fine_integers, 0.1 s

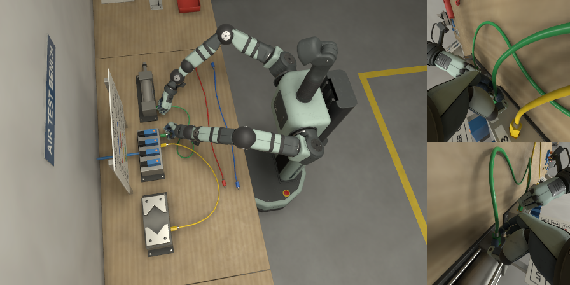R 666 -196 37, 68 -13 -72, 0 98 -17, 5, tips 15 27 90, 15 50 92, 5 38 53, -8 37 47. L 645 -42 32, 68 13 -72, 0 98 18, 0, tips 16 -33 87, 17 -41 87, 5 -36 58, -8 -33 52. Base. Camera 620 645 1522, -12 -38 -92, -98 17 6
66607,-19565,3668,-802,23880,-2109,487,1474,2660,9021,1506,4968,9207,522,3845,5278,-842,3683,4695,64523,-4212,3170,784,23906,2147,0,1601,-3339,8659,1702,-4110,8659,535,-3643,5817,-819,-3350,5232,0,0,0

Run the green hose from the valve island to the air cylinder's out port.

66692,-19522,3720,-819,23871,-2100,0,1487,4601,7868,1956,3017,7750,526,3797,5223,-840,3680,4703,64617,-4377,3376,779,23880,2125,0,1641,-4422,8230,1804,-3205,8364,535,-3636,5558,-820,-3349,5081,11,-2,-2
